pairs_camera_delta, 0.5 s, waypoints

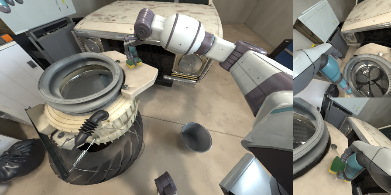R -95 -249 654, 0 62 79, -60 -63 49, 38, tips 21 25 154, 30 83 155, 6 83 155. L -384 -270 270, 0 62 78, 52 67 -53, 119, tips 21 13 152, 30 -130 154, 6 -130 154. Head -32 52. Camera 1221, 0 -62 -78

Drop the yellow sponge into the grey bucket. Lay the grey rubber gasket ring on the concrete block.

R: position x=+10 y=+11 z=-6 rotation rx=-0.3 ry=+0.1 rz=-0.5 grip=-14 thumb thumb_x=+0 thumb_y=+7 thumb_z=-1 index index_x=+0 index_y=-4 index_z=-1 middle middle_x=+0 middle_y=-3 middle_z=-2 | L: position x=+0 y=+0 z=+0 | head pan=+0.1 tilt=-0.1
